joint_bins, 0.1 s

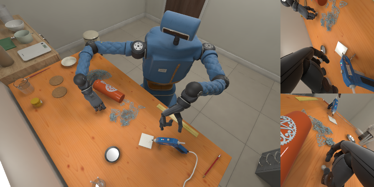R joints 84 95 -67 99 118 -61 -46, 510 -503 13, 0 0 -100, 74 67 0, 7, tips 17 30 108, 25 63 109, 6 44 75, -13 40 67. L joints 111 0 -64 66 68 -71 -59, 721 -96 171, 74 6 -67, 19 94 28, 46, tips 17 -4 123, 27 -88 125, 6 -44 74, -13 -40 66. Torso joints 125. Camera 958 -276 789, -59 5 -81, 1 100 5

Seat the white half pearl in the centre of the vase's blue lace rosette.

127 128 127 128 128 130 127 19 128 128 128 128 128 128 128 128 128 128 128 128 128 128 128 128 128 128 128 123 128 128 128 128 128 128 128 128 128 128 128 128 128
